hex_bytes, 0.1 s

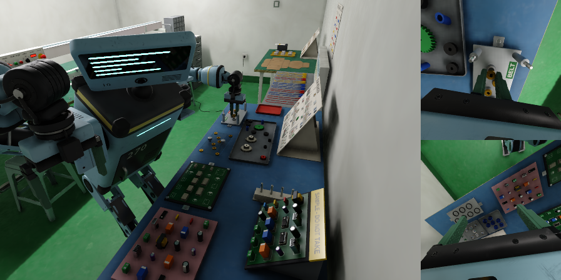R -280 337 406, 0 100 0, 58 0 81, 110. L 123 630 1365, 0 100 0, -90 0 44, 20. Base. Camera 682, -1 51 86, 100 2 0

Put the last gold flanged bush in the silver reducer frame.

800800800800800800000800800819800800800FFF800800800
